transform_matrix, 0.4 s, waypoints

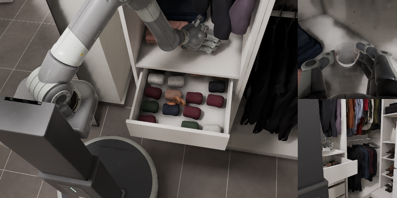R 579 -486 259, 59 -60 -54, -72 -70 0, 60, tips 0 -44 176, 30 34 178, 0 39 178, -30 38 178. Camera -393 -494 1465, 44 16 -88, 19 -98 -8
matrix: 0.375 -0.717 0.588 0.579 -0.388 -0.697 -0.603 -0.486 0.842 -0.002 -0.540 0.259; gripper: 0.060; thumb: 0.000 -0.044 0.176; index: 0.030 0.034 0.178; middle: 0.000 0.039 0.178; ring: -0.030 0.038 0.178

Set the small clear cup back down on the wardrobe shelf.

matrix: 0.377 -0.715 0.588 0.580 -0.386 -0.699 -0.602 -0.488 0.842 0.000 -0.539 0.255; gripper: 0.065; thumb: 0.000 -0.047 0.176; index: 0.030 0.037 0.178; middle: 0.000 0.043 0.178; ring: -0.030 0.041 0.178
